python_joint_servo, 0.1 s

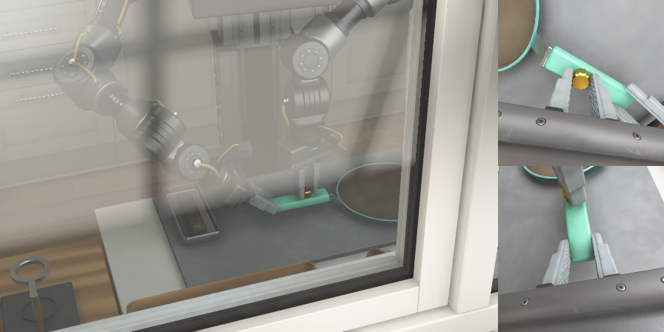R joints 54 29 -67 73 -62 15 26, 536 -90 61, -9 76 -64, 99 12 0, 29. L joints 93 -9 -127 73 -55 14 -159, 528 -12 77, -1 0 -100, 43 -90 0, 23. Torso joints 758. Camera 1884 -330 1003, -84 13 -53, 17 98 -4
right.servo_j([0.949, 0.507, -1.162, 1.279, -1.074, 0.255, 0.449])
right.gripper.move(0.029)
left.servo_j([1.626, -0.165, -2.210, 1.280, -0.952, 0.240, -2.766])
left.gripper.move(0.023)
torso.move(0.758)

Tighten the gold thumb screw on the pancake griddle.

right.servo_j([0.948, 0.508, -1.161, 1.282, -1.073, 0.255, 0.450])
right.gripper.move(0.000)
left.servo_j([1.633, -0.166, -2.220, 1.290, -0.940, 0.243, -2.813])
left.gripper.move(0.020)
